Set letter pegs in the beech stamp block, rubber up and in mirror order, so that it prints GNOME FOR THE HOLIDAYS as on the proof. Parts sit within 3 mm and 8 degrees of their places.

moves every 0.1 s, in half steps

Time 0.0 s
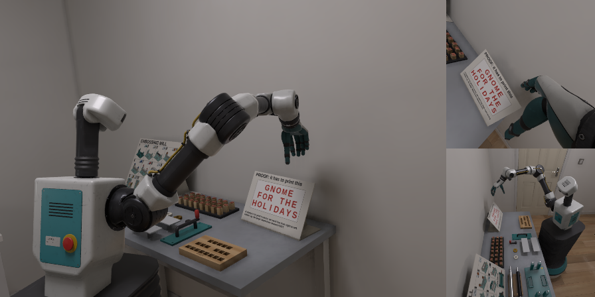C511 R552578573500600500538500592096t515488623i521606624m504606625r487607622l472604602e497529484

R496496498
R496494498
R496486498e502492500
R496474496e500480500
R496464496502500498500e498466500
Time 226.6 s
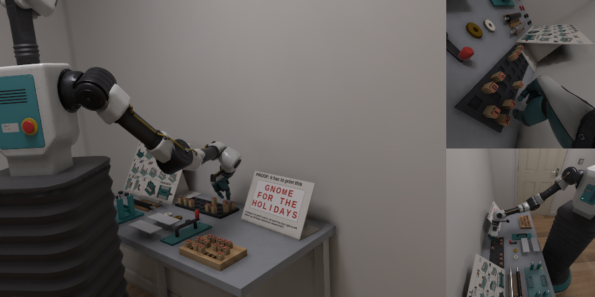C511 R491634653524594524428500570010t515529624i515564626m506544574r490540566l479539559e453567565

hold
hold
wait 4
R496504500
R496514500
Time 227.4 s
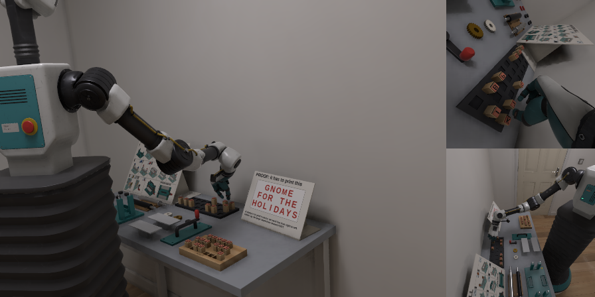C511 R491635653524594524428500570010t515529624i515564626m506544574r490540566l479539559e453567564

R496520502
R496518500
R496512500
Rt500505500i500494500
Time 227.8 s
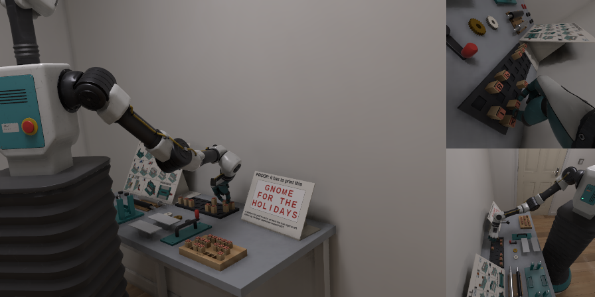C511 R491639653524594524428500570010t515529624i515564626m506544574r490540566l479539559e452567567

R498498498
Rt500505500i501494500
Rt501504499i501495498
Rt501511497i502489496m500500498r500500498l500500498
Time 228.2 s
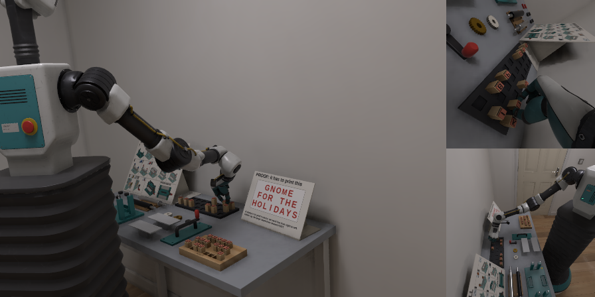C511 R491639653524594524428500570006t515531625i516561626m506544574r490540566l479539559e452566567

Rt502517494i503484494m500500497r500500497
R498494498t502518494i503483494m500500497r500500497l501500497
R498484498t502518494i503482494m500500497r500500497
R498472498m500500497r500500497l501501498
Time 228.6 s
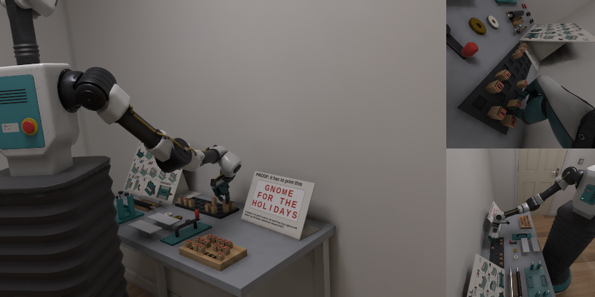C511 R491639653524594524428500570004t515533624i517560626m506544571r490540563l479539556e452567567

R498454498m500500497r500500497l500501498
R496444496500502500500i502482493m500500497r500500497l500500498
R496448488500510500500m500500497l500500498
R495460476498518500500m500500497r500501497l500501498
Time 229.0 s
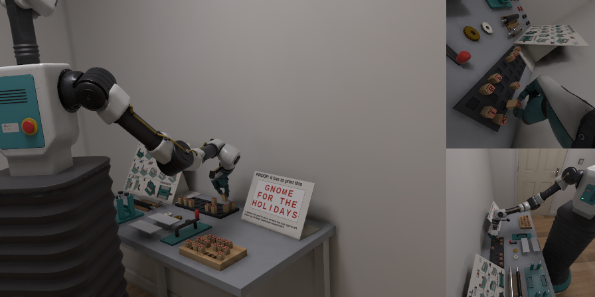C511 R491630653525594524430500571004t515533624i517560626m506544567r490540559l479540554e454568561

R493468458496534500500
R492472444494546498500m500500497l500501498
R492476430494558500500
R490478424494562500500m500501498r500501499
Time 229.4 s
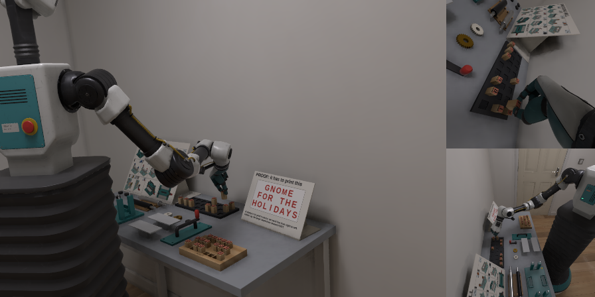C511 R490625642530594512453504588004t515533624i517560626m507544563r490541557l478541551e455573545

R493482420494566502500
R495484416494570502500
R495486412494574502500r499502499
R495486406494578504500
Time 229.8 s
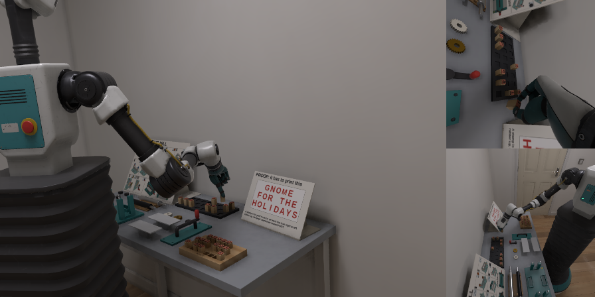C511 R489622625531595495496507600005t515533624i517560626m507545563r490542556l478542551e454575528

R495488400494580504500
R497490398494582504500
R497492398496580504500
R497494398498580504500
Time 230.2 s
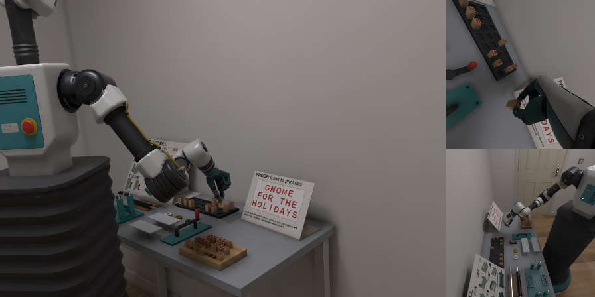C511 R488620605520596479547510588005t515533624i517560626m507545563r490543556l478542551e454573515

R495496396498580502500
R493498396498580500500
R493500398498580498500
R491502398498578498500
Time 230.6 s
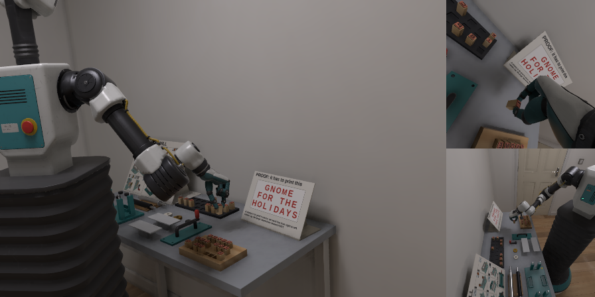C511 R487620587508596473582510557005t515533624i517560626m507545563r490543556l478542551e455569505

R489504400496578496500
R489506400494578496500t503518494i502483494
R487508402494578496500
R485508401494576496500
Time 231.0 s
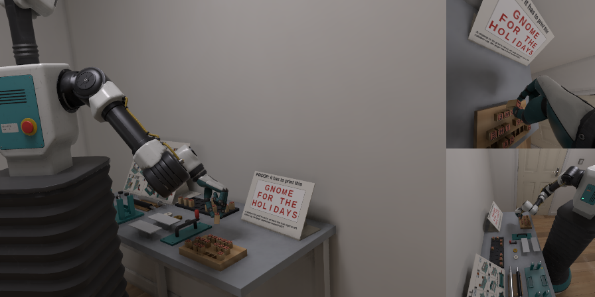C511 R485621565494596472600507503005t516533624i516560626m507545563r490543556l478542551e457563498

R485512403492576496500
R485512405490576496500
R485516409490574496500
R483518413490572498500
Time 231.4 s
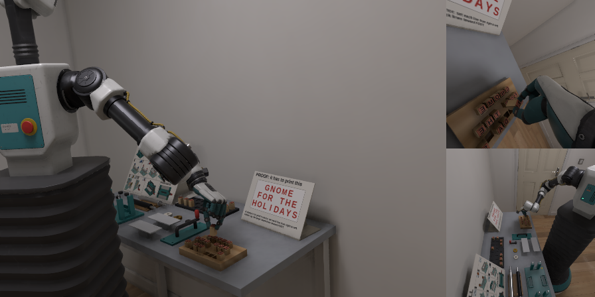C511 R481624546483595474589503454005t516533624i516560626m507545563r490543556l478542551e464553493

R486520434490556500500
R489522454492540500500
R495530476496522502500
R496534492498510502500
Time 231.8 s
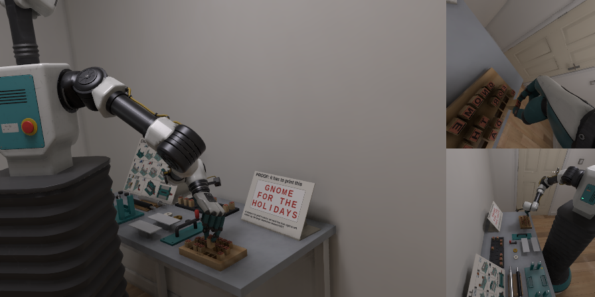C511 R479629536477594476572500430005t516533624i516560626m507545563r490543556l478542551e468548493

R498526500
hold
R498500502
hold
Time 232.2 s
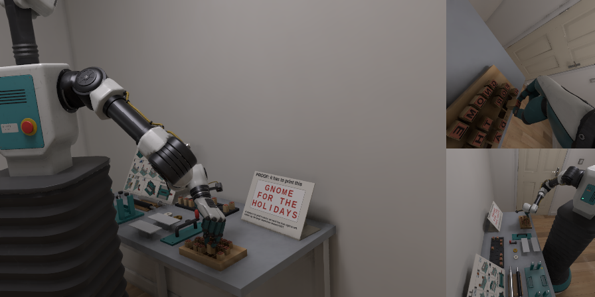C511 R479632536476594476571500429005t516533624i516560626m507545563r490543556l478542551e462554492

hold
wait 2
R498498506
hold
hold
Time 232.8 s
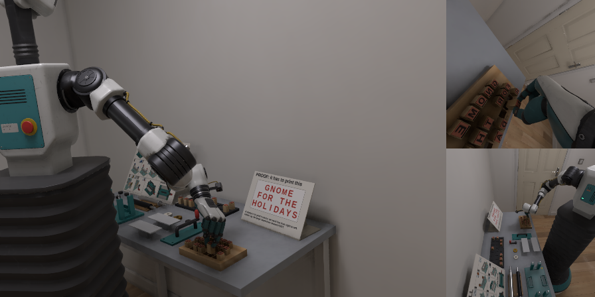C511 R479633537476594476571500430005t516533624i516560626m507545563r490543556l478542551e462555493

R498498502
hold
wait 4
R500498508
R502500512
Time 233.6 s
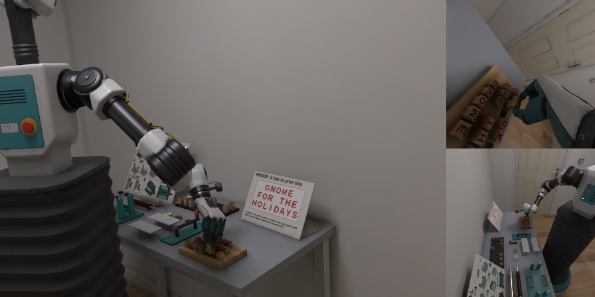C511 R479633537476594476571500430005t516533624i516560626m507545563r490543556l478542551e462555493

R502504512
R502508508
R500512504
R498512504
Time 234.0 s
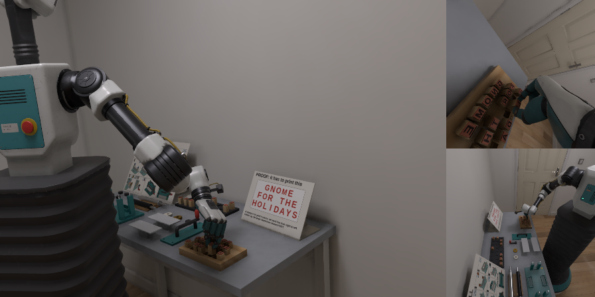C511 R480635538476594476571500430005t516533624i516560626m507545563r490543556l478542551e459559494

R498510500
R496508498
R498512496
R498514494
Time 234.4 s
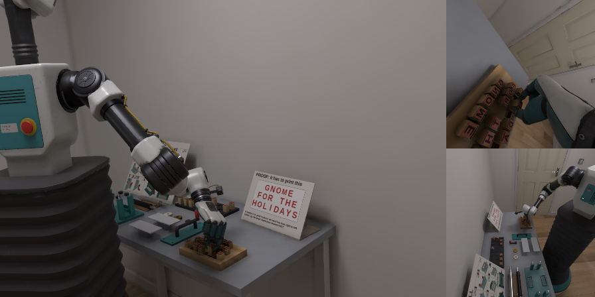C511 R480636538476594476571500430005t516533624i516560626m507545563r490543556l478542551e457561494

R498508496
hold
hold
hold
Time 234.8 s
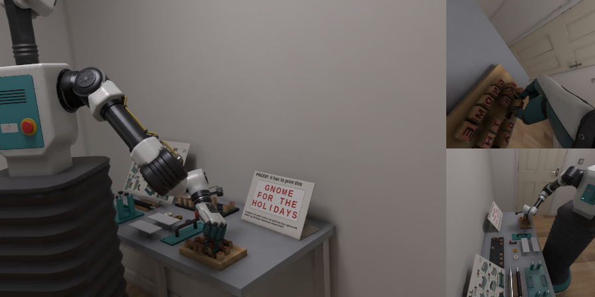C511 R480637537476594476571500430005t516533624i516560626m507545563r490543556l478542551e456561493

hold
R498494502
R498486502
R498482502
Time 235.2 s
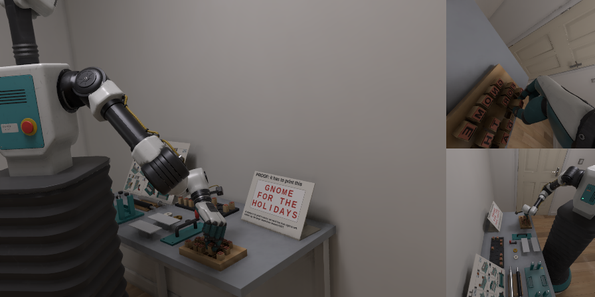C511 R480636537476594476571500430005t516533624i516560626m507545563r490543556l478542551e457561493

R498480502
hold
R498492502
hold
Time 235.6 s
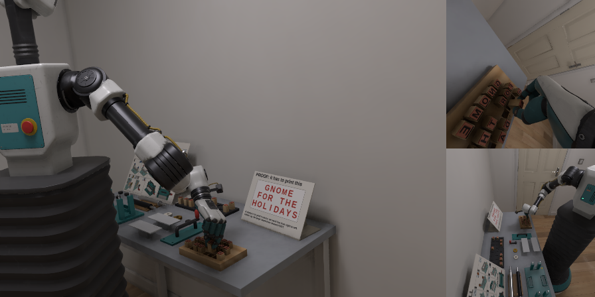C511 R480634537476594476571500430005t516533624i516560626m507545563r490543556l478542551e459558493

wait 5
R496498500498500502500
R496500500494500504500
R496502500494500506500
R496502500494500506500
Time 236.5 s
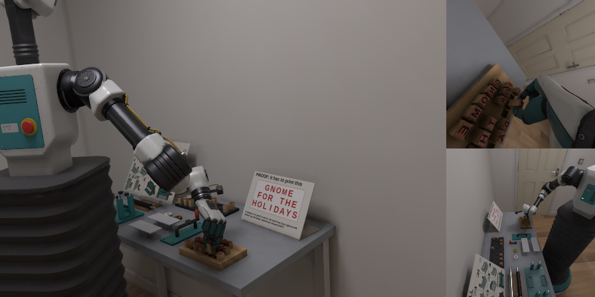C511 R479634537474593473571500430005t516533624i516560626m507545563r490543556l478542551e459559494

hold
hold
hold
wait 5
R498500506
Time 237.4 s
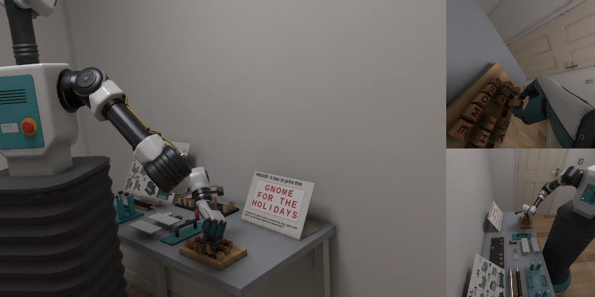C511 R479635536472592472571500430005t516533624i516560626m507545563r490543556l478542551e458560494

R498504510
R496506506
R498506500
R496506496t501517494i503482493
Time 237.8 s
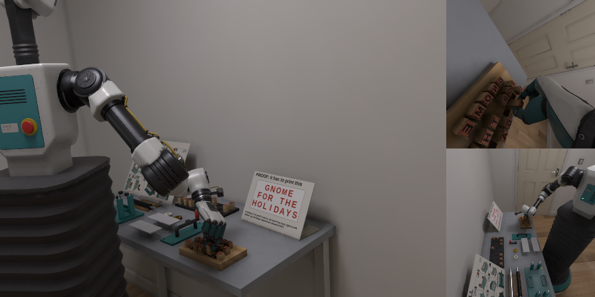C511 R479636537472592472571500430005t516533624i516560626m507545563r490543556l478542551e456562495

R498506496
hold
R498500500
hold
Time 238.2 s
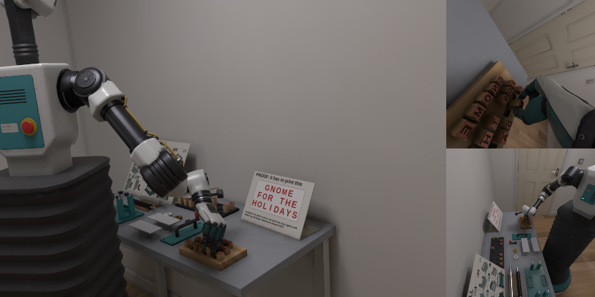C511 R479637536472592472571500430005t515533624i517560626m507545563r490543556l478542551e456563495

hold
hold
R500500502
R500500504
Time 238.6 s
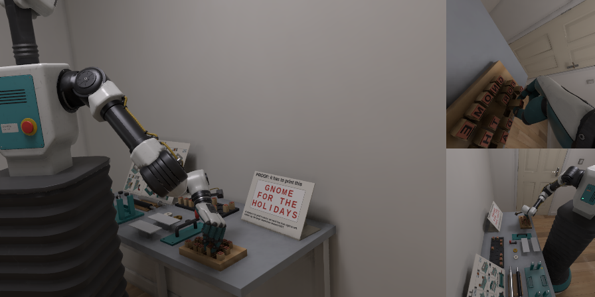C511 R479637536472592472571500430005t515533624i517560626m507545563r490543556l478542551e456563495

hold
hold
hold
hold
hold
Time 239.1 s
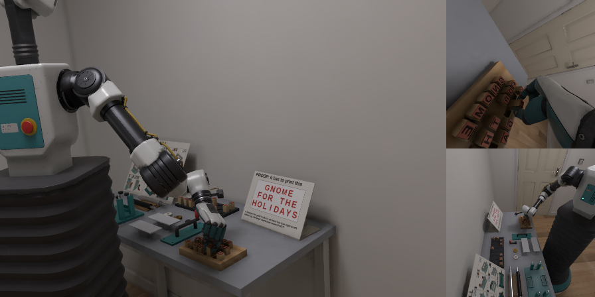C511 R479637537472592472571500430005t515533624i517560626m507545563r490543556l478542551e455563495

R498494502t504517494
R498492502
R500490500
R500490498
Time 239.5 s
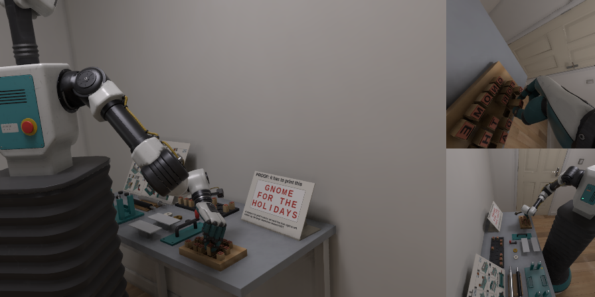C511 R479636536472592472571500430005t517533624i517560626m507545563r490543556l478542551e456562495

hold
hold
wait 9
R498498502
R498502502
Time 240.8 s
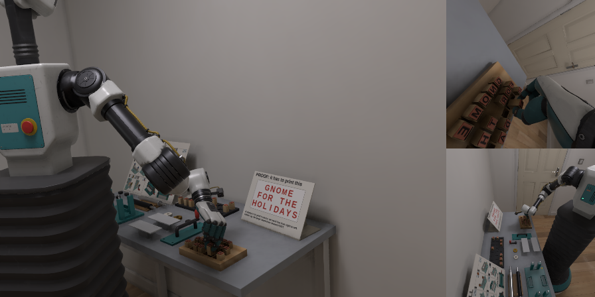C511 R479636536472592472571500430005t517533624i517560626m507545563r490543556l478542551e457561494

R498504502
R498506502
hold
hold
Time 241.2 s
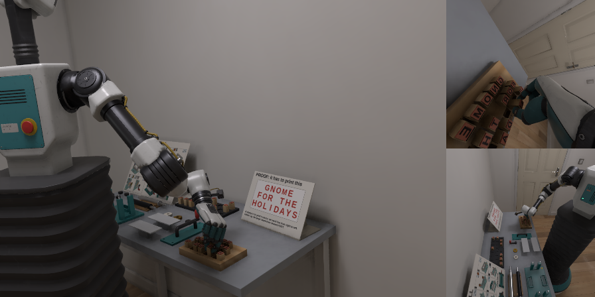C511 R479637536472592472571500430005t517533624i517560626m507545563r490543556l478542551e456562494

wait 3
R498500502
R500504504
R500506504
R500508504
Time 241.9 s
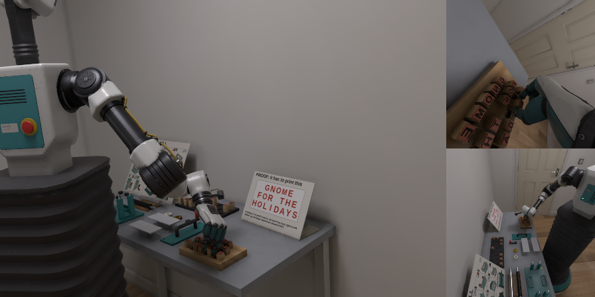C511 R479638536472592472571500430005t516533624i517560626m507545563r490543556l478542551e455563495

R498508504
R498508504
R500504504
hold
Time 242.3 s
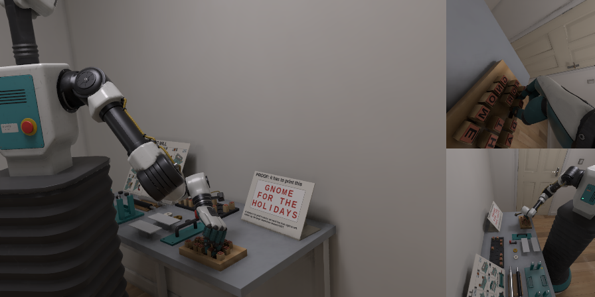C511 R479640536472592472571500430005t516533624i517560626m507545563r490543556l478542551e453565496

hold
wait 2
R498498502
R498500502t501513496i501486495
Rt500504499i500495499
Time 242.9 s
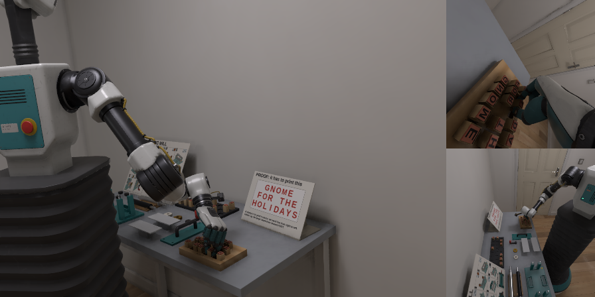C511 R479640536472592472571500430005t516532624i516560626m507545563r490543556l478542551e453566496

Rt500499500i500501500
Rt501497500i501503500
Rt500496500i500505500
hold
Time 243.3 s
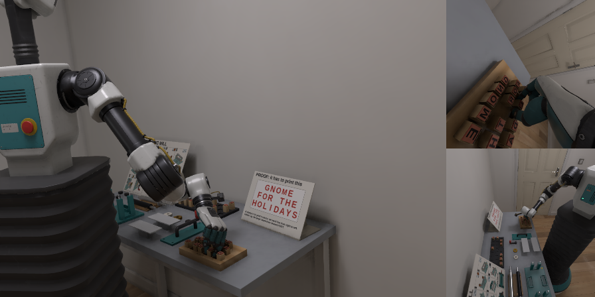C511 R479640537472592472571500430010t516529624i516563626m507545563r490543556l478542551e453566496

Rt500499500i500503500m500500502r500499502l500499501
Rt499500500i499501500m500499507r501496503l501497503
R498494502i499500499m500498507r500499505l501498505
R498484502m500498505r500499503
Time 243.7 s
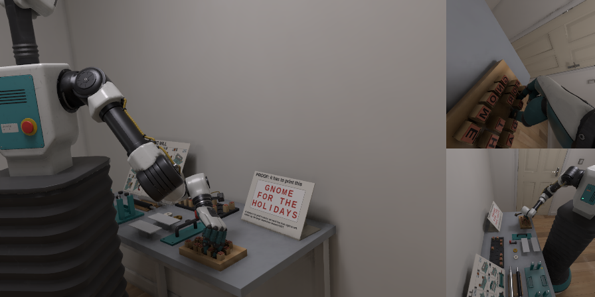C511 R479640536472592472571500430012t515528624i515566625m507543569r490541560l479539555e453566496

R500474502m500499504r500501505l500500502
R498466502m500500502l500501503
R498462506500498500500t500501500m500501504r500499505l500500504
R497460520504492500500t500506499i500496499m500501502r500499502l500500502
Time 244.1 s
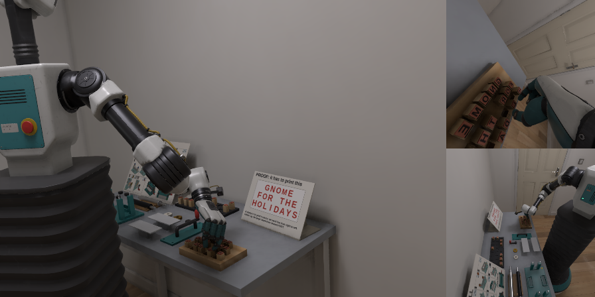C511 R479635537473592472571500430011t515528624i515566625m507543572r490541565l478539558e458560494

R499464542510482500500t500501500i500501500m500501502r500499502l500500501
R498470576518468501500t500505499i500496499m500501500r500500499
R495474608524458501500t500498501i500500501m499500501r500500501
R492478628526450503500
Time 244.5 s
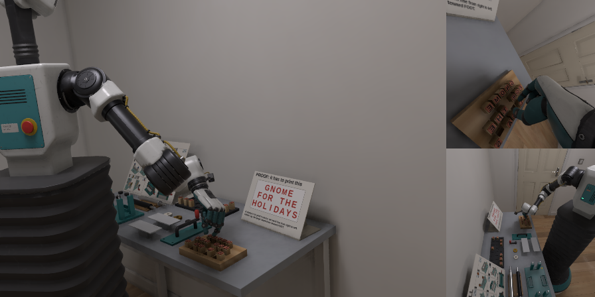C511 R479629553477595479585509448008t515531624i515564625m506543574r490540566l478539559e458562497

R490482634524450505500
R488488636520452505500t500499500
R484490638516454505500
R478492637512456502500
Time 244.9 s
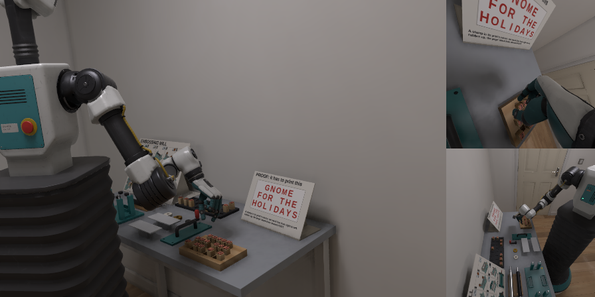C511 R477626579480597484596517479010t515529625i515564626m506543574r490540567l478539559e445577510

R474494639508458500500
R468496639504460498500
R464496639502462496500
R462498635502464494500
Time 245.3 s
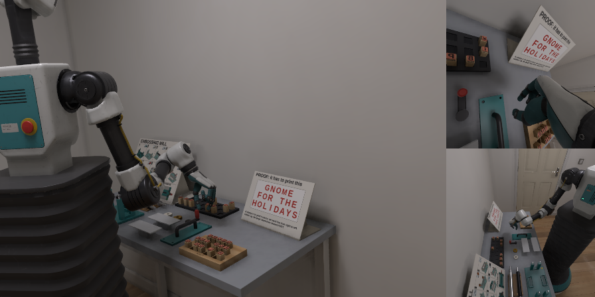C511 R471626605485597481599516506010t515529625i515564626m506543574r490540567l478539559e430586534

R458500633502464492500
R454502631500464490500
R452502631500462488500
R450504628502462488500
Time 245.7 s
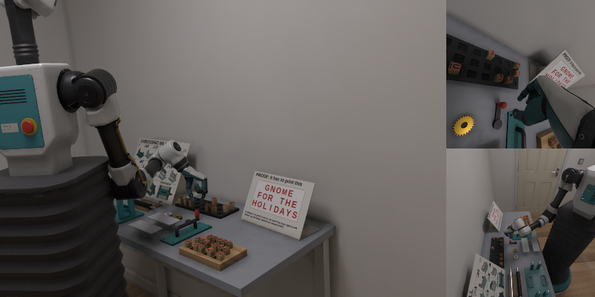C511 R464626628495598479596511527010t515529625i515564626m506543574r490540567l478539559e416585556

R448508626504460490500
R446510626504460492500
R446512624506458492500
R446516620508458492500
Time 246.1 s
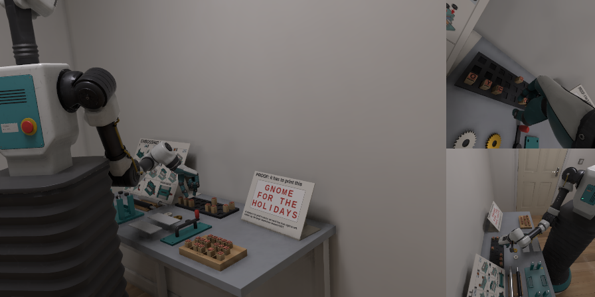C511 R453628656508598482584504555010t515529625i515564626m506543574r490540567l478539559e408579572

R448520610508458494500
R459520585506466498500
R472520559506476500500
R487520528504488500500
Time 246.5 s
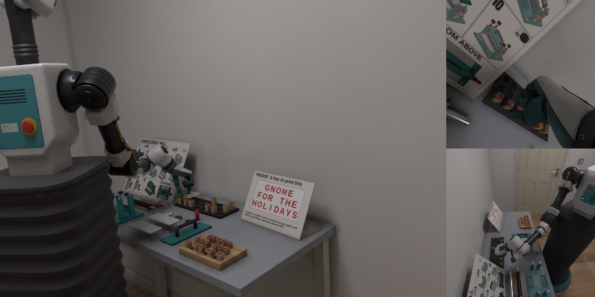C511 R447633672513598487571500571010t515529625i515564626m506543574r490540567l478539559e406572583

R494516508
R498508498
hold
hold
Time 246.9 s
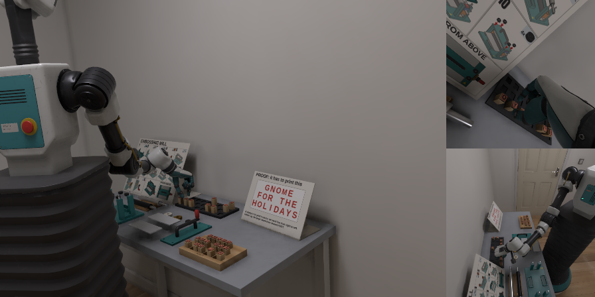C511 R447634672513598487570500571010t515529625i515564626m506543574r490540567l478539559e406571584

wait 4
R498496496
hold
R498496496
hold
hold
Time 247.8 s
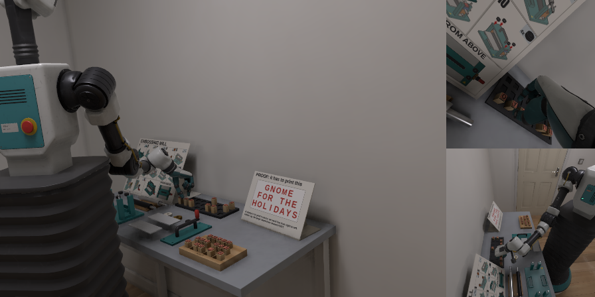C511 R447635672513598487570500571010t515529625i515564626m506543574r490540567l478539559e406572583

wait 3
R500506498
R502514500
R502520500
R500518500
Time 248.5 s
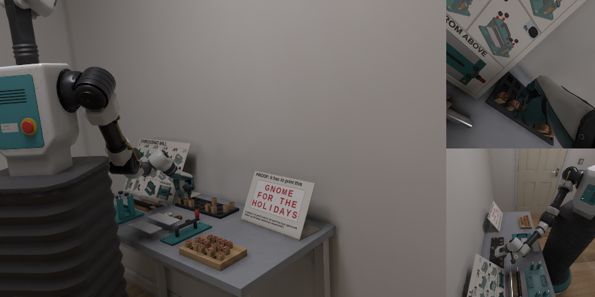C511 R447637672513598487570500571010t515529625i515564626m506543574r490540567l478539559e407571584

R498514498
R498504498t500506500i500494500
R498500498
Rt500506500i501493500
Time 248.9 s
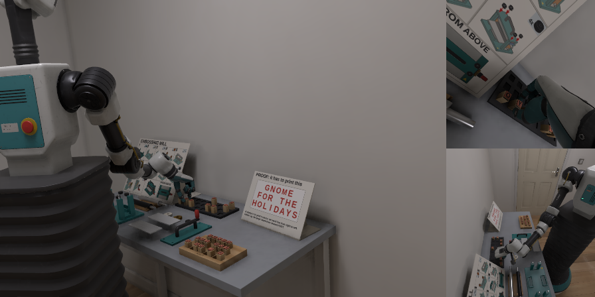C511 R447640672513598487570500571006t515531625i515562626m506543575r490540567l478539559e407571584

Rt501505498i501494498m500500499r500500499
Rt501512496i502488496m500500497r500500497l501500498
Rt502518493i503483493
R498494500i503483493m501500497r500500497l501501497
